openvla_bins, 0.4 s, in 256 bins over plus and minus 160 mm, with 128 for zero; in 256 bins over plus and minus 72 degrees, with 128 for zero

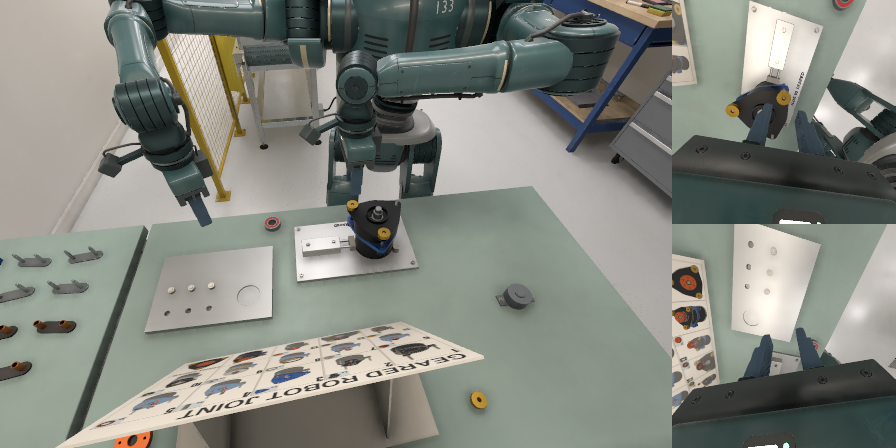R -251 -22 566, 1 66 75, -56 -62 55, 33. L 36 -86 622, 1 65 76, -16 -75 65, 33. Base. Camera 605, -1 -65 -76

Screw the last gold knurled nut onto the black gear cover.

128 128 128 128 128 128 77 128 128 128 128 128 128 77 132 124 126
